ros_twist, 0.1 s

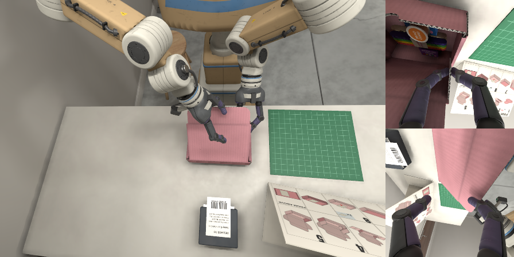R 454 10 1031, 12 45 -88, -99 0 -13, 75, tips 0 -46 146, 0 45 146. L 426 91 918, 71 1 -71, -16 98 -15, 0, tips 0 7 145, 0 -6 146. Base. Camera 659 20 1573, -33 -16 -93, -8 99 -15

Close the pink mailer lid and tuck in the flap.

right_twist: {linear: {x: 0.000, y: 0.000, z: 0.000}, angular: {x: 0.00, y: 0.00, z: 0.00}}
right_gripper: {position: 0.076}
right_thumb: {thumb_x: 0.000, thumb_y: 0.000, thumb_z: 0.000}
right_index: {index_x: 0.000, index_y: 0.000, index_z: 0.000}
left_twist: {linear: {x: 0.000, y: 0.000, z: 0.000}, angular: {x: 0.00, y: 0.00, z: 0.00}}
left_gripper: {position: 0.000}
left_thumb: {thumb_x: 0.000, thumb_y: 0.000, thumb_z: 0.000}
left_index: {index_x: 0.000, index_y: 0.000, index_z: 0.000}
cmd_vel: {linear: {x: 0.000, y: 0.000}, angular: {z: 0.00}}
